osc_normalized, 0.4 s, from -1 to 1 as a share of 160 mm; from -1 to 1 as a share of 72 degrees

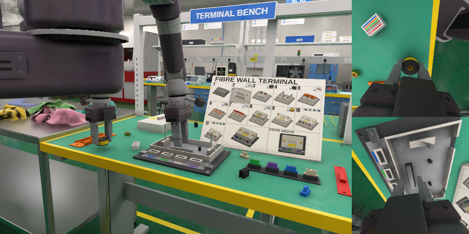R 424 100 57, 6 -11 -99, 87 50 0, 38. L 216 308 37, -1 0 -100, -97 -26 1, 43. Base. Camera -15 -557 308, 52 83 -21, 85 -53 2

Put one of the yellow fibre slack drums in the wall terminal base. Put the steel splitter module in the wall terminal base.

[-0.367, -0.467, 0.167, 0.026, 0.013, -0.070, 0.19, 0.436, -0.324, 0.274, -0.001, -0.004, 0.020, 0.30, 0.000, 0.000, -0.001]
